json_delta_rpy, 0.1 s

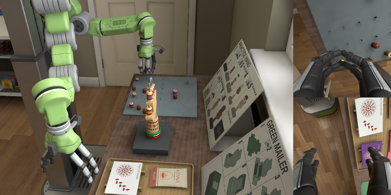R 200 -564 135, 0 1 -100, 98 -20 0, 126, tips 18 -74 147, 18 74 147, -18 74 147, -18 -74 147. L 325 191 66, 0 1 -100, -29 -96 -1, 0, tips 18 4 145, 18 -9 145, -18 -12 145, -18 12 146. Base. Camera 533 -1164 771, -14 84 -53, 99 13 -5

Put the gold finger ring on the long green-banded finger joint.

{"left": {"position": {"x": 2.9, "y": -16.5, "z": 10.8}, "rotation": {"roll": -0.2, "pitch": 0.1, "yaw": 4.1}}}
